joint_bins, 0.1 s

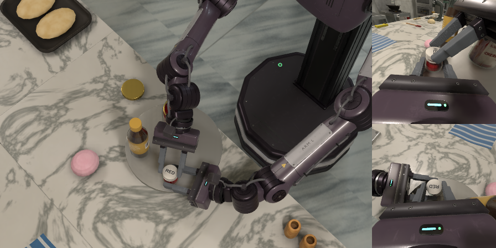R joints 76 -8 -33 31 -47 -44 -132, 779 76 143, 57 36 -74, 54 -84 1, 40. L joints 81 20 -116 32 23 49 -78, 780 81 106, 41 -88 -26, -91 -42 0, 44. Torso joints 684. Camera 1130 521 1579, -30 -32 -90, -73 69 -1

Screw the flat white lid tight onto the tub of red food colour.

127 124 121 131 142 112 145 68 128 128 128 128 128 128 128 80 128
